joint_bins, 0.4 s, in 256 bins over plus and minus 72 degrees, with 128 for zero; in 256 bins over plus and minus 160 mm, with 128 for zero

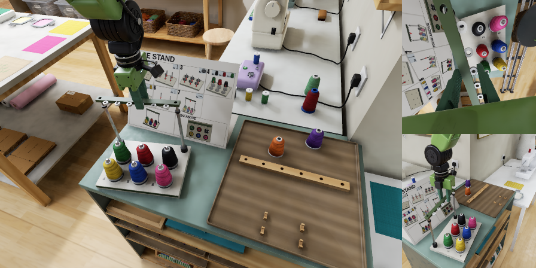R joints -15 44 103 0 33 86, 833 208 235, 0 0 -100, -94 -34 0, 33. Torso joints 855. Camera 449 -235 683, 58 37 -73, 49 -87 -6

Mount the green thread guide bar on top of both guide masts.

128 128 128 129 128 127 56 128
